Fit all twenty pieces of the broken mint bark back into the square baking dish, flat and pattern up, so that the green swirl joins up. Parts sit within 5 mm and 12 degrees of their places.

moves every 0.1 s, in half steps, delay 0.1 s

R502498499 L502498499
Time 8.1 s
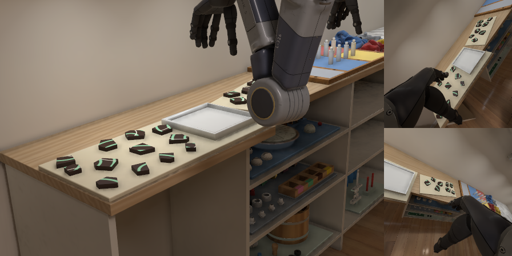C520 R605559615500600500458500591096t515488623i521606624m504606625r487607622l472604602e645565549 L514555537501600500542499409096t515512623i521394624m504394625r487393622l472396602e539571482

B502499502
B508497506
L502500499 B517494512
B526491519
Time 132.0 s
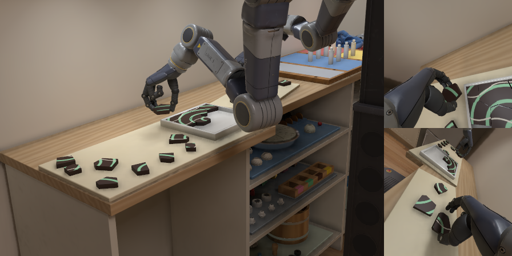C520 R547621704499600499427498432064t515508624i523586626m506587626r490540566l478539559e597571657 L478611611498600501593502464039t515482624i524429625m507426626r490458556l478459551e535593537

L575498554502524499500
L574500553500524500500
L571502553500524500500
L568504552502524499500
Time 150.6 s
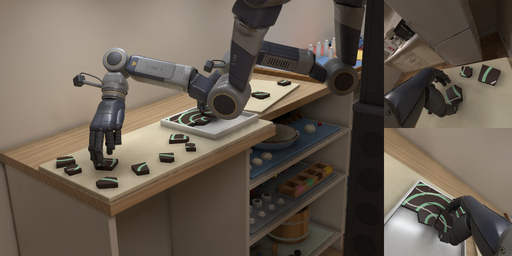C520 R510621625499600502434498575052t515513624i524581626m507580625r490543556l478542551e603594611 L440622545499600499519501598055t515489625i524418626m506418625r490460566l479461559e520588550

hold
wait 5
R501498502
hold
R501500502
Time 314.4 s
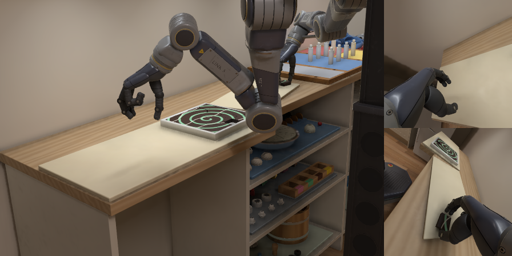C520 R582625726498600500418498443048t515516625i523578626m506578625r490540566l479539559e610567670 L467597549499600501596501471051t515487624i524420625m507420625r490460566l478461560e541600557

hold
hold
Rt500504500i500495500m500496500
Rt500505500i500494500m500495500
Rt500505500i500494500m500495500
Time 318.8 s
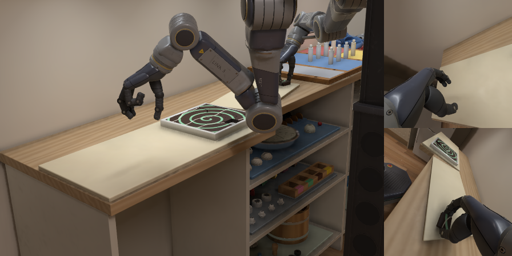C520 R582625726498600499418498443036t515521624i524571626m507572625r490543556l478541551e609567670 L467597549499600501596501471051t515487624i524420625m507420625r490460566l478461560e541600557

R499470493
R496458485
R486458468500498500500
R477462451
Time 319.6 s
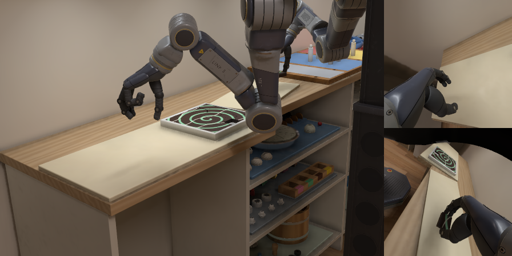C520 R574613708498600500419499441036t515521624i524571626m507572625r490543556l478541551e612584658 L467597549499600501596501471051t515487624i524420625m507420625r490460566l478461560e542600557

R460490416497496500500e520534462
R460492416e513532463
R460492413498496501500e509532461
R459492412e514526464
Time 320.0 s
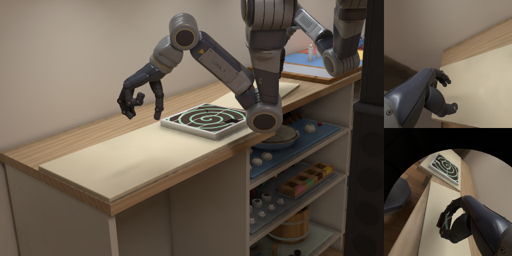C520 R565611690498600500421499439036t515521624i524571626m507572625r490543556l478541551e615592649 L467597549499600501596501471051t515487624i524420625m507420625r490460566l478461560e541600557

R459494412498496501500e521518472
R459494412e524510479
R459496412498496501500e525506484
R458496410e524502488
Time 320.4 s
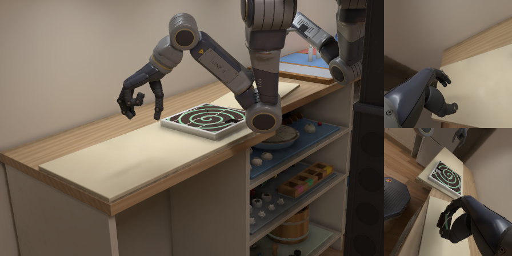C520 R555610671498600500423498437036t515521624i523571626m507572625r490543556l478541551e620595643 L467597549499600501596501471051t515487624i524420625m507420625r490460566l478461560e541600557

R459496412498498501500e519500492
R459498412498496501500e504506489
R460500413500496500500
R460500416500496500500
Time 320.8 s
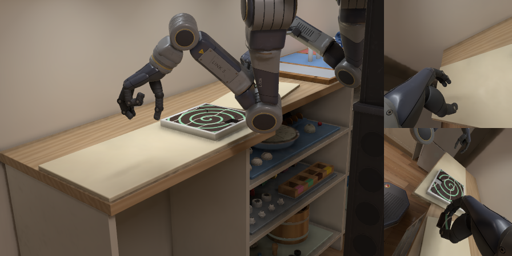C520 R546610651498600499424498435036t515521624i523571626m507572625r490543556l478541551e621597640 L467597549499600501596501471051t515487624i524420625m507420625r490460566l478461560e541600557

R460500416
R460500416498498501500
R461500417498496501500
R463502419500496500500
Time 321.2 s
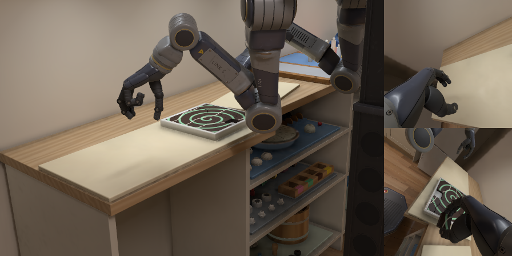C520 R537610633498600499426498433036t515521624i523571626m507572625r490543556l478541551e616600636 L467597549499600501596501471051t515487624i524420625m507420625r490460566l478461560e541600557

R464504420500496500500t502509498m499496499e479502497
R464504420e479500500
R466510426
R470516434498498501500e476508484
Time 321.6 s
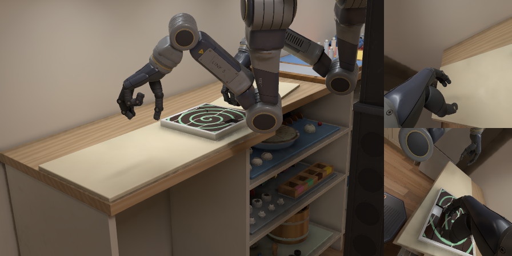C520 R528611616499600499427498431036t516521624i523571626m506572625r490543556l478541551e611600635 L467597549499600501596501471051t515487624i524420625m507420625r490460566l478461560e542600557

R477526451e485512476
R485534470501498502500
R496528485
R500516494
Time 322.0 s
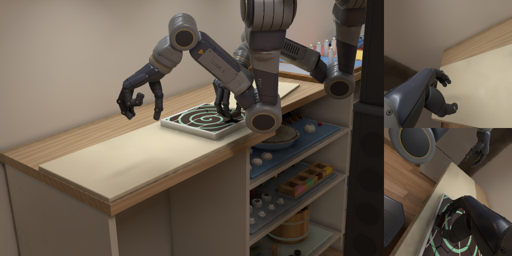C520 R525618609499600499428498430036t516521624i523571626m506572625r490543556l478541551e609602630 L467597549499600501596501471051t515487624i524420625m507420625r490460566l478461560e541600557

R503508497
hold
Rt500509499
R500498500
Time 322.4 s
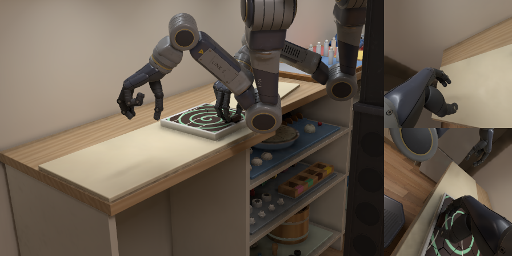C520 R525619608499600499428498430036t516521624i523571626m506572625r490543556l478541551e610603629 L467597549499600501596501471051t515487624i524420625m507420625r490460566l478461560e541600557

hold
hold
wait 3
R504500502
hold
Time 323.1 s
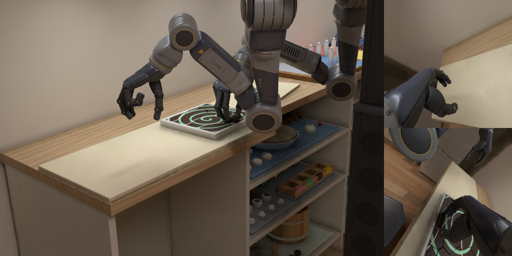C520 R525619609498600499428498430036t516521624i523571626m506572625r490543556l478541551e610603629 L467597549499600501596501471051t515487624i524420625m507420625r490460566l478461560e541600557

hold
Rt499509499
hold
R502500499
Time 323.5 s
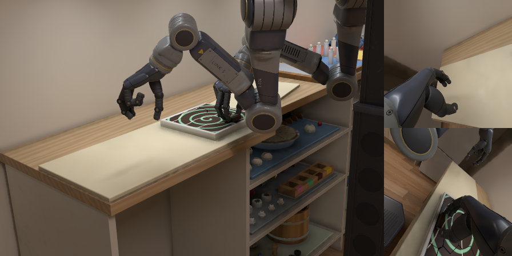C520 R525619609498600499428498430036t515521625i523571626m506572625r490543556l478541551e610603629 L467597549499600501596501471051t515487624i524420625m507420625r490460566l478461560e541600557

R503500497500496500500
R503500497500492500500
R503502497500494500500
R503504497500496500500
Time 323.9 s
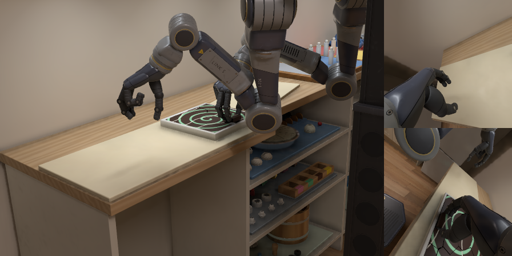C520 R525619609498600499431498428036t514521625i523571626m506572625r490543556l478541551e610602630 L467597549499600501596501471051t515487624i524420625m507420625r490460566l478461560e541600557

R504504499
R503502500
R502502499
hold
